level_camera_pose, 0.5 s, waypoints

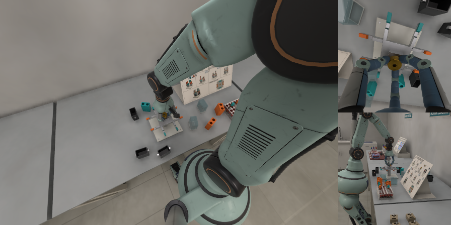R -26 528 288, 0 100 -1, -99 0 -17, 25, tips 0 -21 146, 18 9 146, -17 11 146. Base. Camera 665, 0 87 50, 100 0 0
R493632322500600499401500483025t500500500i500500500m500500500 B500500500

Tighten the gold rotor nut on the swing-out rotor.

R493632322500600500438501578011t500514493i480491489m519488489
